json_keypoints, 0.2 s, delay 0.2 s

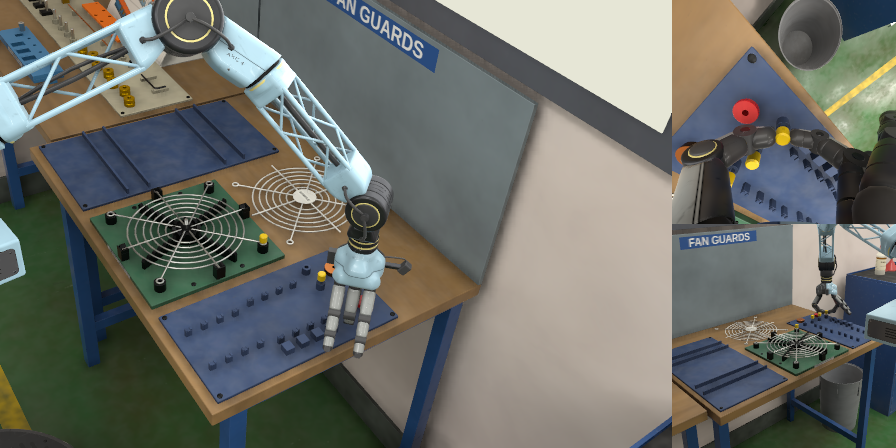R 720 -383 29, -3 -3 -100, -79 -62 4, 13, tips 0 -21 158, 30 122 159, 0 16 159, -30 120 161. Camera -142 -1101 1164, 57 53 -63, 74 -67 11
{"arm": {"points": [724.0, -379.2, 149.1, 733.0, -372.3, 28.5, 706.9, -392.8, 29.9], "thumb": [0.0, -21.0, 157.6], "index": [30.3, 121.8, 159.4], "middle": [0.0, 15.5, 159.5], "ring": [-30.3, 120.3, 161.0]}}

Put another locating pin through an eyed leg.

{"arm": {"points": [723.7, -379.2, 166.7, 727.4, -376.4, 46.4, 711.7, -388.8, 47.3], "thumb": [0.0, -12.8, 153.4], "index": [30.3, 108.5, 169.1], "middle": [0.0, 2.3, 153.3], "ring": [-30.3, 107.7, 169.9]}}
